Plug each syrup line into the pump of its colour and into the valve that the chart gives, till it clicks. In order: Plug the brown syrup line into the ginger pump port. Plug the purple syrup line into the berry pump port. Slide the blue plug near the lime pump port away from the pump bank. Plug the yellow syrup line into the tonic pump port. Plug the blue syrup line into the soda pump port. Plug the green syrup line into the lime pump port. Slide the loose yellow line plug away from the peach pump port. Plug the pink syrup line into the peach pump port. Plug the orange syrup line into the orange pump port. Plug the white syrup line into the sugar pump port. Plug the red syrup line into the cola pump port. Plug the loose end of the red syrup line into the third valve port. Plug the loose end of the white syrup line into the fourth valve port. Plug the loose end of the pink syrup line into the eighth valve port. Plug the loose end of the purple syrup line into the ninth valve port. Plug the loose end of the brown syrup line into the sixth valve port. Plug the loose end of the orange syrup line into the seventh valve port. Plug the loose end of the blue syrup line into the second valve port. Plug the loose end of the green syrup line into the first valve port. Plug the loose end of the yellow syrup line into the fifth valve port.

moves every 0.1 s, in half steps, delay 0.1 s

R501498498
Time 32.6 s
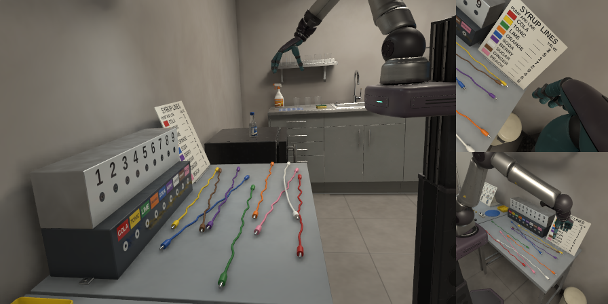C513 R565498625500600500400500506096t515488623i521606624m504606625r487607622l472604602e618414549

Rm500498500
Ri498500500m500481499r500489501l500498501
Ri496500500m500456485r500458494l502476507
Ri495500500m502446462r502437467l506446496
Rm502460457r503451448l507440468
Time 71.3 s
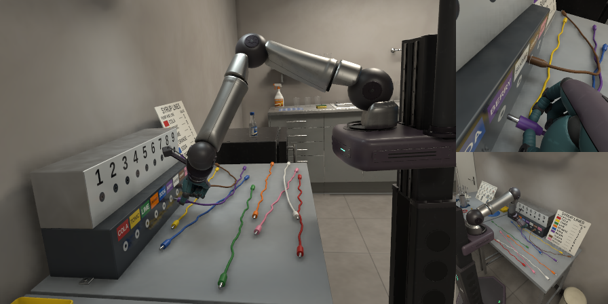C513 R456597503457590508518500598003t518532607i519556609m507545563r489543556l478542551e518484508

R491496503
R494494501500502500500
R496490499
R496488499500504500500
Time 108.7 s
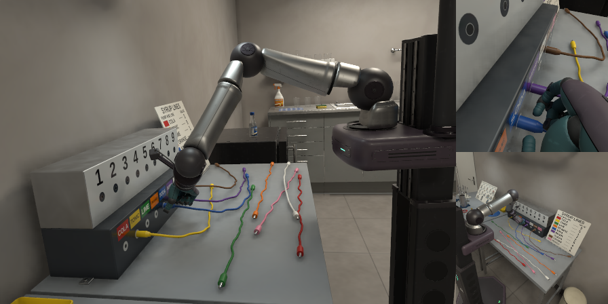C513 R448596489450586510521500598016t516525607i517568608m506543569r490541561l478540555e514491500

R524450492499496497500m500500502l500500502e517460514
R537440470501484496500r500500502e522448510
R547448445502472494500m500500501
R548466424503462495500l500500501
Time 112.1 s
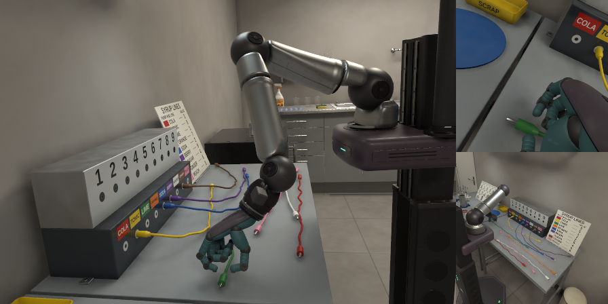C513 R489602407494596473402500520014t517526607i517568608m506543574r490540566l479539560e514487476

R496528502500498500500
R499522502
R502510501
hold
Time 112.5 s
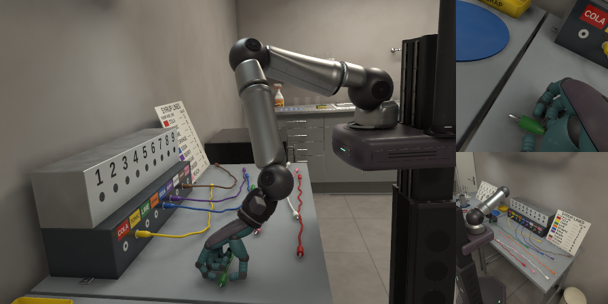C513 R488607407495596473402500519014t517526607i517568608m506543574r490540566l479539560e513491475

hold
Rt500505500i500495500
hold
Ri500495500
Ri501495500
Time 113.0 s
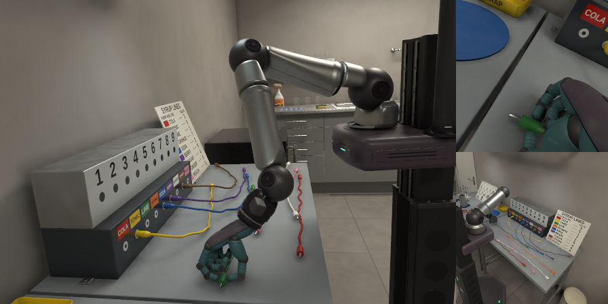C513 R488607407495596473402500519008t517530607i518563608m506543574r490540566l479539560e513491475

Rt500501500i500495500
Rt500502500i500495500
Rt501501498i501497498
Rt501508495i502491494m500500498r500500498l500500498
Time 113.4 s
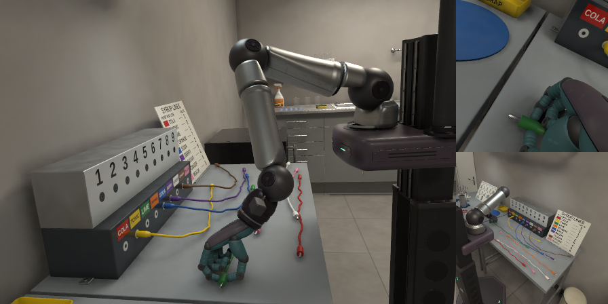C513 R488607407495596473402500519005t517532607i518559609m506543574r490540566l479539560e513491475

Rt502515492i503486491m500500497r500500497
Rt502517492i503485491m500500497l501500497
R502486501t502517492i503483491m500500497r500500497
R502462501i503483490m500500497r500500497l501501497
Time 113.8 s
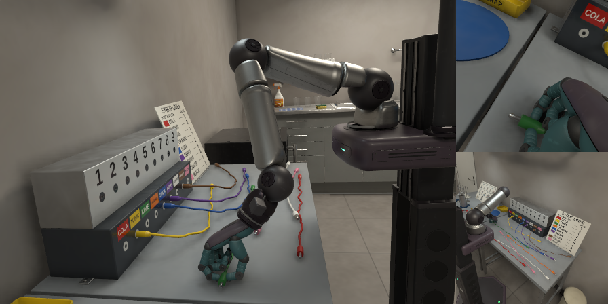C513 R488607407495596473402500519002t518534605i519558607m506543571r490540563l479539557e513491475

R502444501t502517491m500500497r500500497
R502438501m500500497r500500497l500500498
R504450501m500500497r500500497l500500498
hold
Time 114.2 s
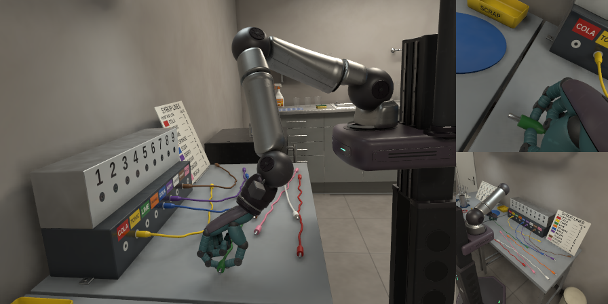C513 R488598407494596473402500519002t518534606i519558608m507543567r491540560l479539554e515484477

Rm500500497r499501498l500501498
hold
hold
R496490509499508502500m500501499r500501499l500501499
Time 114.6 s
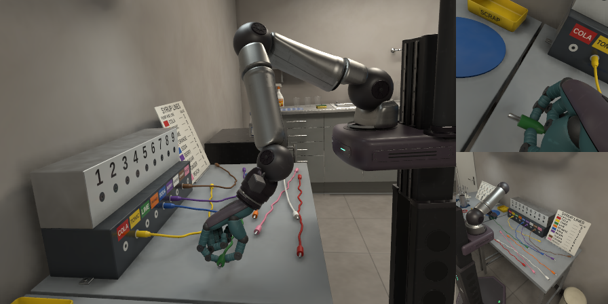C513 R488596407495596473402500519002t518534606i519558608m507543564r490541557l479540552e516482477

R491484521497518501500
R487476534497530501500e503490517
R484472542496536502500m500501500r500501499l500501499
R480470544496540502500
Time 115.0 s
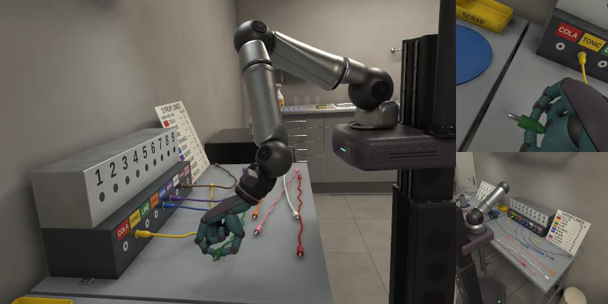C513 R486593411491596473405500531003t518534606i519558608m507544563r490542557l478541551e517480478

R480472544496542502500
R480476544496542502500
R480480544498542503500
R479482546498542503500
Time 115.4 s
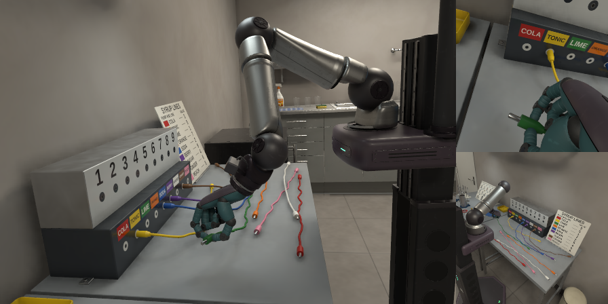C513 R482589419482595474416500555003t518534606i519558608m507545563r490542556l478542551e518478481

R479486546498542503500
R479488546498542503500
R477492545499542504500
R480494544499542504500
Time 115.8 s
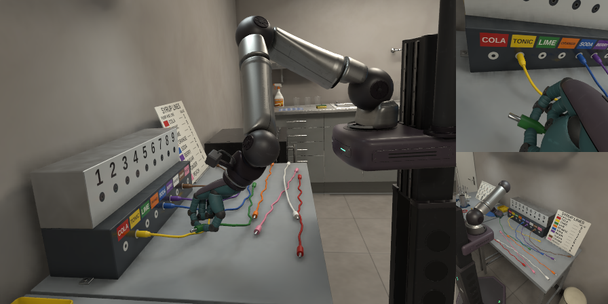C513 R477587427474594478434499575003t518534606i519558608m507545563r490542556l478542551e518477482

R480496544498542506500e492514504
R480496544497542505500
R479498546497542505500
R478498543499542504500
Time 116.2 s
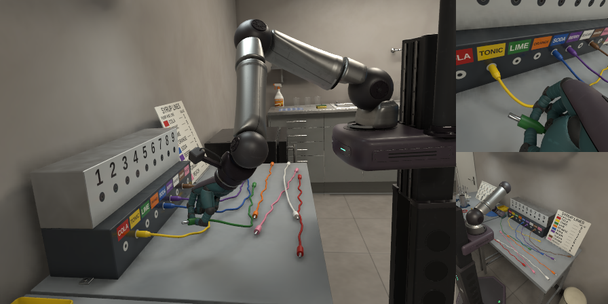C513 R472586435466593485456499590003t518534606i519558608m507545563r490542556l478542551e517479482

R478500543499542504500
R478500543499542504500
R479502546499542504500
R474502545499542504500
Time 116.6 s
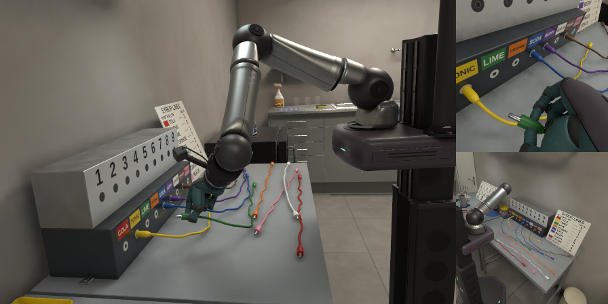C513 R468586443460592494481498598003t518534606i519558608m507545563r490542556l478542551e516482482

R470506545497542505500
R461514544497540505500
R451524544499538504500
R444536537499530504500
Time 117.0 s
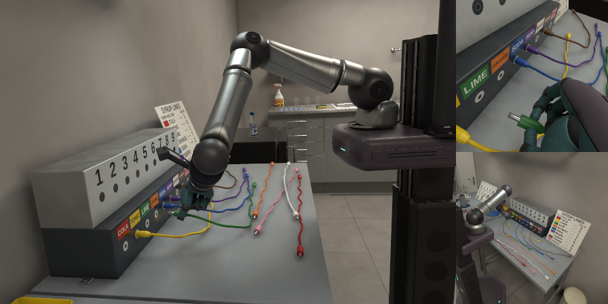C513 R461588452458590503507500600003t518534606i519558608m507545563r490542556l478542551e514486483

R441542528501522503500
R447542518499512502500
R456534512499508502500
R473520508
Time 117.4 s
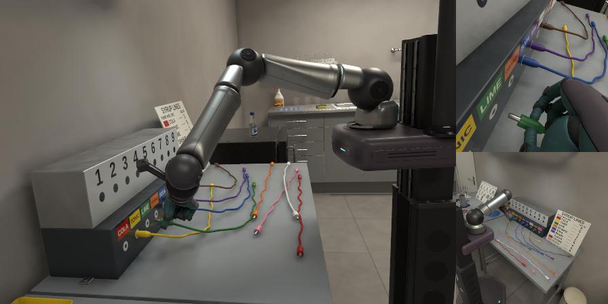C513 R450596456458590509520500598003t518534606i519558608m507545563r490542556l478542551e511496481

R489508505
hold
hold
R495498504
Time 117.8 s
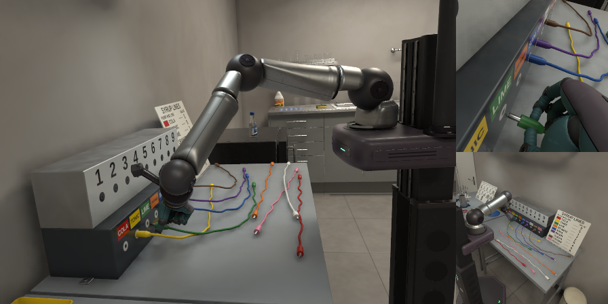C513 R448598457457590509522500598003t518534606i519558608m507545563r490542556l478542551e510500480

R488498507
R488496507
R492496504
R495492504
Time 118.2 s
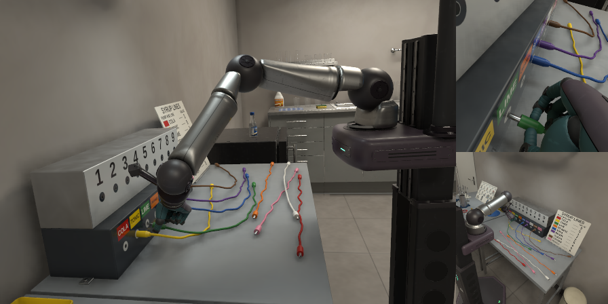C513 R446598458457590509522500598003t518534606i519558608m507545563r490542556l478542551e510501480

R496490502
R496488502500502500500
R494486501500504500500
hold
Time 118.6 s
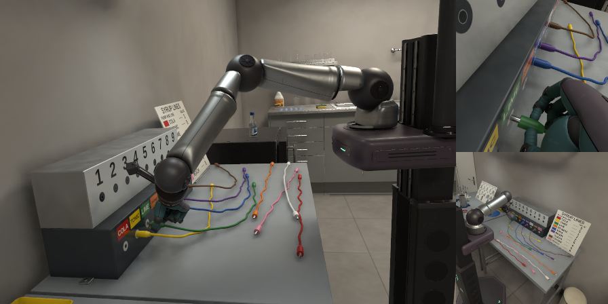C513 R445597458457590510522500598003t517534606i519558608m507545563r490542556l478542551e510500480

hold
hold
R495494504500506500500
R489494505500510500500
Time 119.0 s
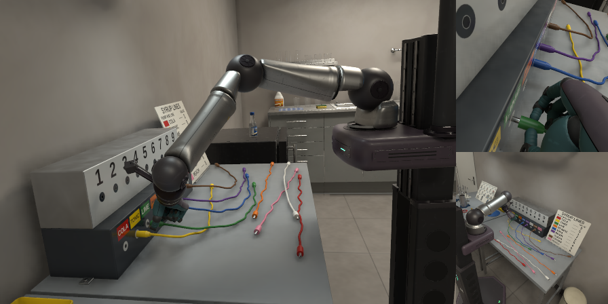C513 R445596458458590510523500597003t517534606i519558608m507545563r490542556l478542551e510501479

R485494504502512501500
R484496506501514503500
R484494506502514504500
R481494507501512506500
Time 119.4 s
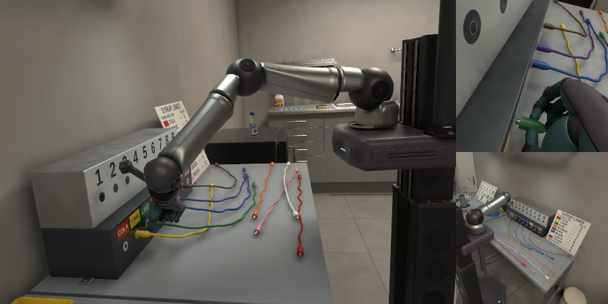C513 R443596458459590514531500595003t515534606i519558608m507545563r490542556l478542551e510503477

R480496508501508506500
R482496509501506506500
R486496507502504508500t507516491i504482488r500501500
R488496507502500508500
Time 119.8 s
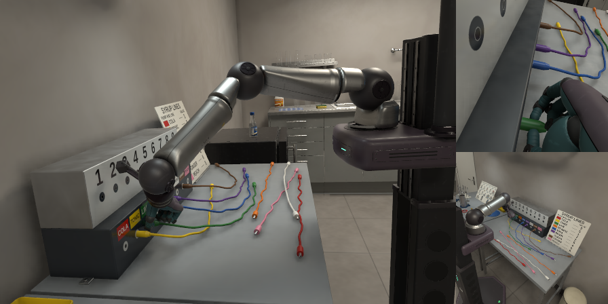C513 R441595458457589517535500593003t514534606i519559608m507545563r490542556l478542551e509506475

R494498506502490508500t506516490i504482488
R501498506501482506500
R501498506502484504500
hold
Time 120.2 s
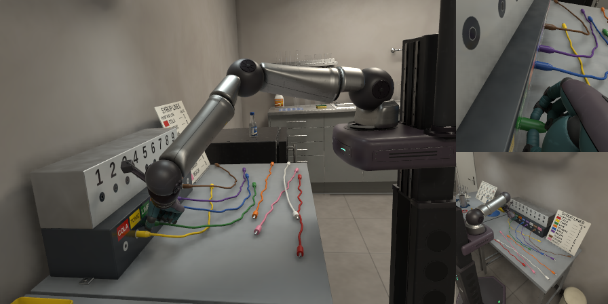C513 R441596458453587514529500596003t515534606i518558608m507545563r490543556l478542551e510504476

R499496504
hold
hold
R502498504500496500500
R506498502500490500500
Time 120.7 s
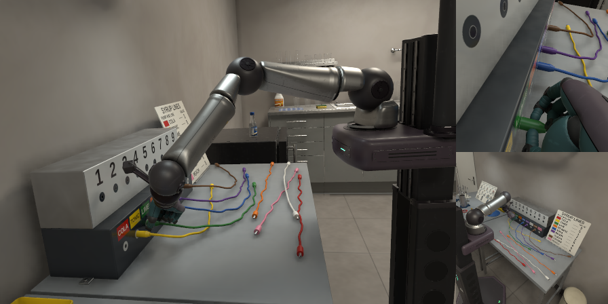C513 R441596458452587514527499596003t515534606i518558608m507545563r490543556l478542551e510502477

hold
Rt502513493i503486492
Rt500505498i501495498
Rt499499500i500501500
Rt499497500i499503500
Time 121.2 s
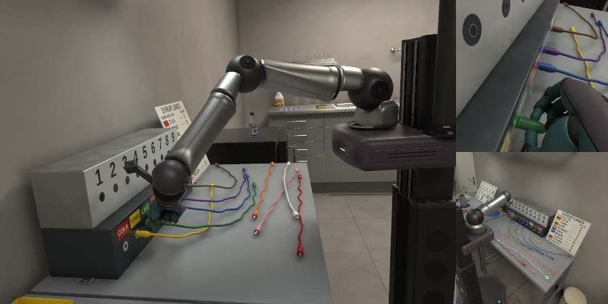C513 R442595458452587512523499597004t516533607i518559608m507545563r490543556l478542551e510501478

Rt499495500i499505500
Rt500492500i499509499m500499505r500498504l500498504
R503498502t501494500i499507499m500500506r500499503l500499503
Rt502498500i500503500m500500506r500498506l501498506
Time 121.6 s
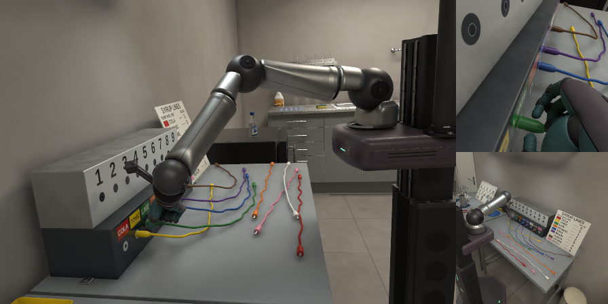C513 R442596458452587512523499597014t516526607i517566608m507544566r490542558l478541553e510501478

R503494502t501501500m500500506r500499504l501499503
R512474501500502500500m500499505r500500504l500500503
R523450506500506500500t500505500i500495500r500499504l500499503
R533440534498506499500
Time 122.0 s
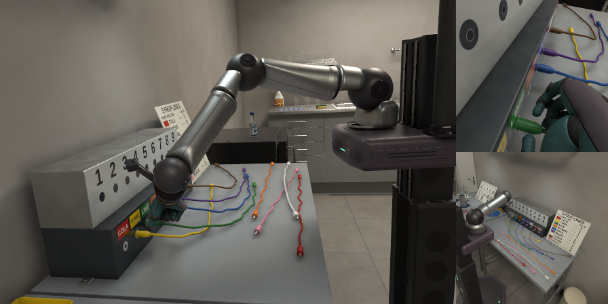C513 R443593458452587512523499597015t517526607i517567608m507544573r490541563l478540557e510500478

R538448569i501495500
R536466601t501502500i501495500
R533480616499500497500t501502500i501495500e522454589
R531490622t500502500i500495500
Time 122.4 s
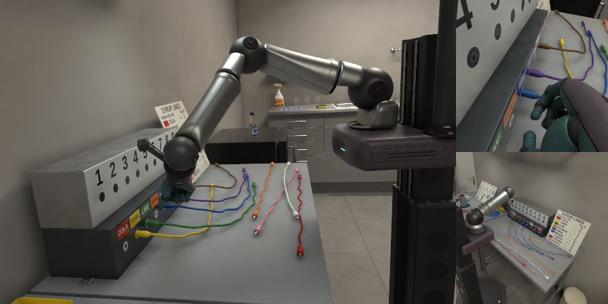C513 R449585471452587513525500597006t518531607i518560608m507544574r490540566l478539559e513489488

R531494622498498496500t500503500i500495500
R531494622t500504500i501495500
R530492624499498497500i501495500
R529490623499498497500t500504499i501496499
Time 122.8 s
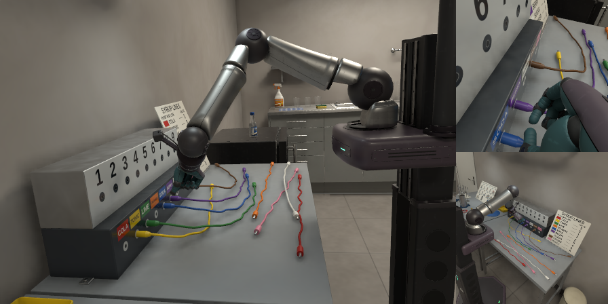C513 R454584493454588511524500597000t518535607i519554608m507544574r490540566l478539559e518481504

R530492621501498496500
R529492623499498497500t500503500
R529492623499498497500t500503500
R529492623499496497500t500504500e549480564
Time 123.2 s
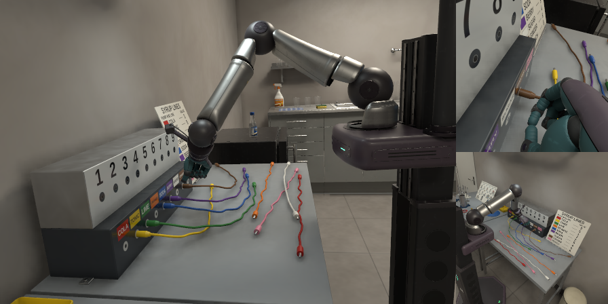C513 R459583515455589510523500597000t518538607i520552608m507544574r490540566l478539559e526475516

R529494623t500505500
R529494623499498497500t500502499i500497499
R527492624499498497500t501507495i501491495m500500498r500501498l501501498
R529496623499498497500t502514490i503486490m500500497r500500497
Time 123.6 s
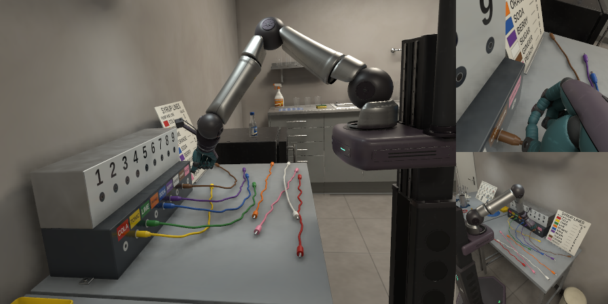C513 R464582538457590509521500598000t517540607i520552608m507544574r490540566l478539559e535471527

R529502618499498497500t503518488i503484488m500500497r500500497l501501497
R529520608499498497500m500500497r500500497e533514548
R526542594499498497500m500500497r500500497l500500498
R520570564499498497500m500500497r500500497l500500498
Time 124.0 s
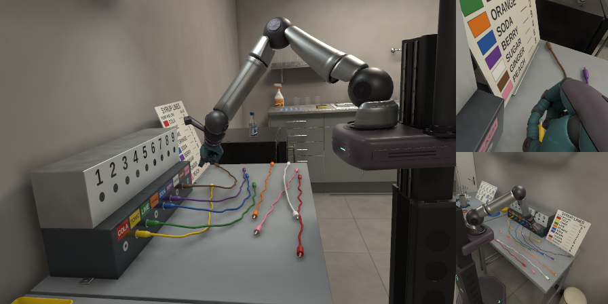C513 R468584559459591508520500598000t517541606i520550607m507544570r490540562l479540556e542470536

R511588534m500500497r500500497l500500498
R505592511m500500497r500500497l500501498
R505586503m500500497l500501498
R512566496500498500500m500500497r499501498l500501498
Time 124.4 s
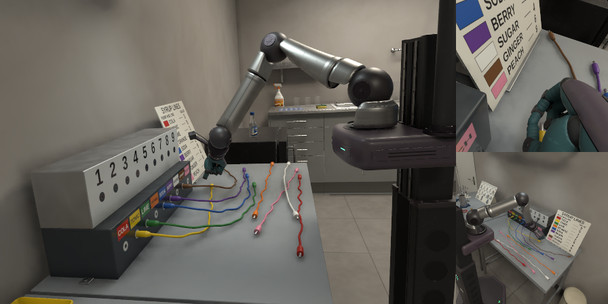C513 R470599566460591507519500598000t517541606i520550607m507544566r491540558l479540553e540481541

R522548493m500501498
R541524486m500501498r500501499l500501499
R558510481r500502499l500501499e515494510
R568500478t503514491i503487491e521486512
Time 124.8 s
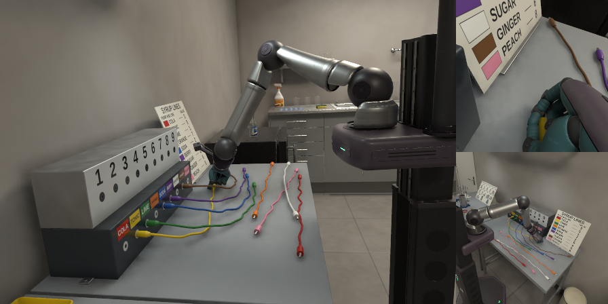C513 R475608564460591507518500598000t517541606i520550607m507545563r490541557l478542551e538487542

R571498477
R564490480t503516489i503486489
R552476484t504518488i504484488
R533448491t503516489i503485489r500501499
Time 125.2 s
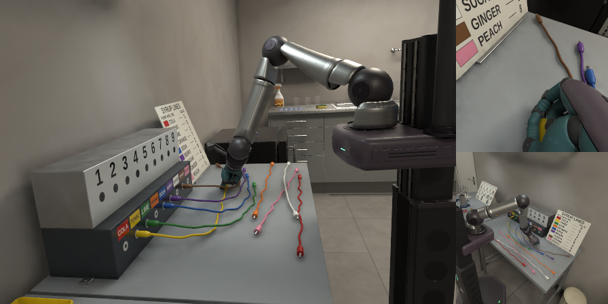C513 R487607561460591507518500598000t517541606i519550607m507545562r490542556l478542551e542484544

R515422496t504518488i504484488
R507418497
R506430499
R506458499e521468490
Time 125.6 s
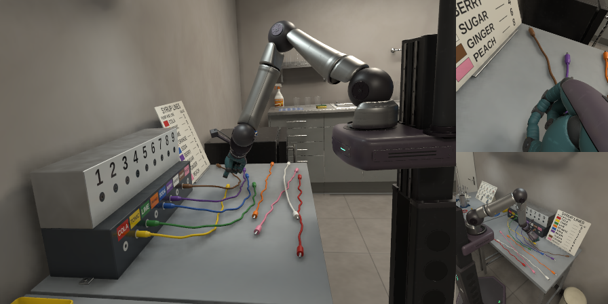C513 R490594560460591507518500598000t517541606i519550607m507545562r490543555l478542551e547472542

R503480499e511488498
Re503500502
hold
hold
R505482489501492498500t504517488
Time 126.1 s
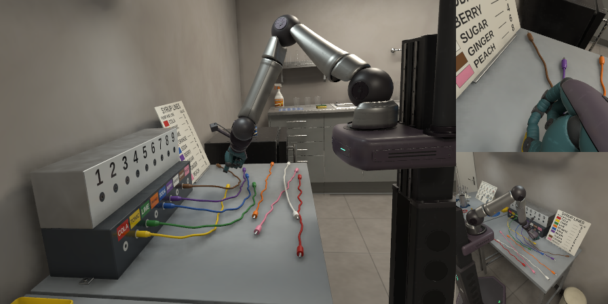C513 R490591560460591507518500598000t517541606i519550607m507545562r490543555l478542551e550468540

R508468474501484498500t502510494i502492493m500500502r500499502l500499501
R515464442501472498500t501497498i499506498m500499507r500498506l501498505
R522474414502466497500t500487500i498516500m500498508r500498509l500499506
R526484392502460497500t500486502i498516501m499499508r500498507l501498507e506474480
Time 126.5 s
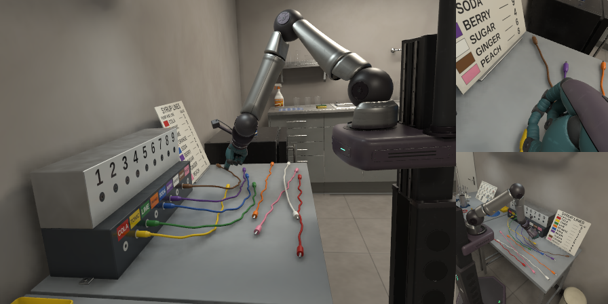C513 R491586555460592504509500600000t517541605i519552606m507544565r490542558l478541552e552464538

R528490386502458497500t500489502r500499505e502482482
R528494386501458496500m500501503e498486484
R528496386501458496500l500500501e493490481
R528496386502458497500m500500501e489492481
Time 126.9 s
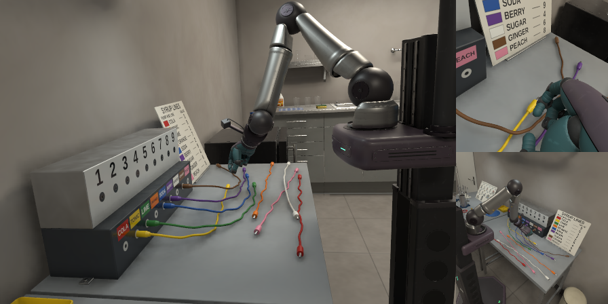C513 R496584535463593496484498599014t517527607i517568607m506543573r490540566l479539559e553459534

R528494386502458497500e484494477
R528492386502458497500e481494475
R526492385501458496500e477496473
R529492385501458496500e475498469
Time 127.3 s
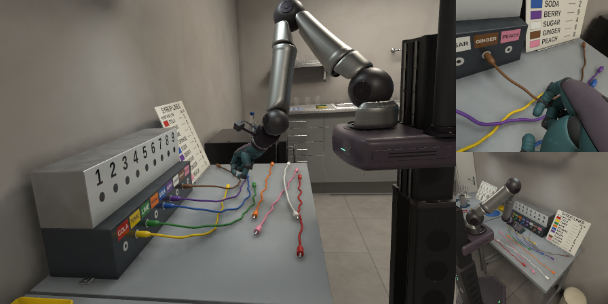C513 R501583514467594488458497591014t517527607i517568607m506543574r490540566l479539560e550458530

R528492386501460496500e473498465
R528492386502460497500e471500461
R526494385502458497500e466502461
R527498388501458496500
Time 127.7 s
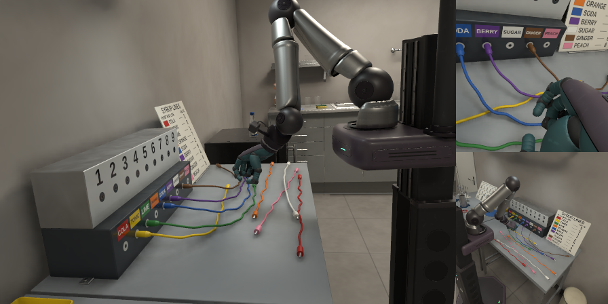C513 R506582493474595481437498577014t517527607i517568607m506543574r490540566l479539560e545458524

R527504391501458496500
R525524401501458496500
R522544414502460497500
R515568438501464498500
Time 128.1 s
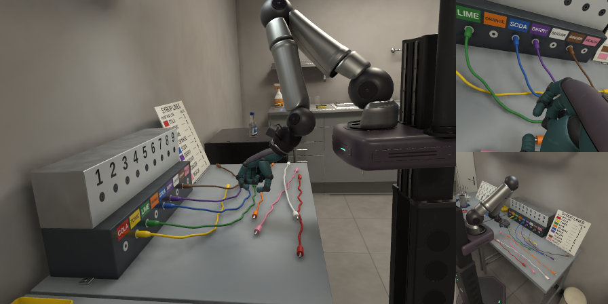C513 R511583473482596477418499558014t517527607i517568607m506543574r490540566l479539560e537460516

R510582461501470498500e427602497
R507580483500478500500e442596507
R504564493500486500500e461578508
R503538499
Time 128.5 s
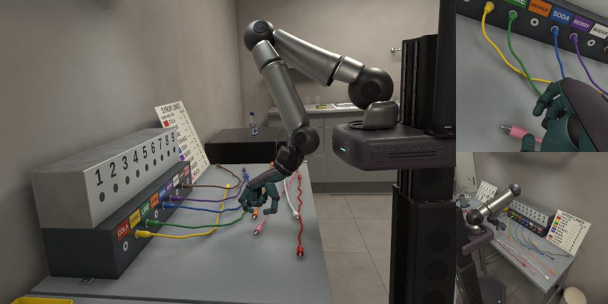C513 R513597463489596475408500540014t517527607i517568607m506543574r490540566l479539560e524477514

hold
hold
R502500501500500500500
hold
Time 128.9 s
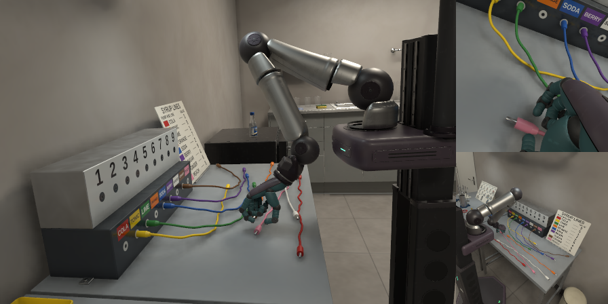C513 R513602463489596474407500538014t517527607i517568607m506543574r490540566l479539560e521483514

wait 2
R497508501500496500500
R493520503500492500500
R493528503
R499528502500496500500
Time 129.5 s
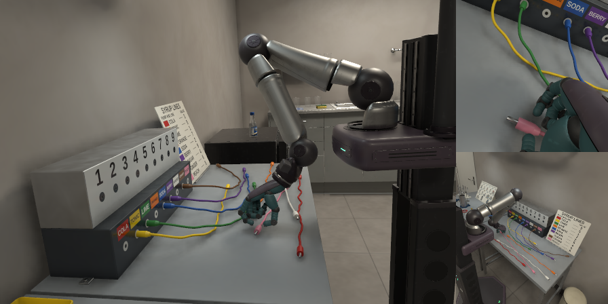C513 R512604463490596474406500535014t517527607i517568607m506543574r490540566l479539560e521484514

R502518501
hold
hold
R502500501t500505499i500495500
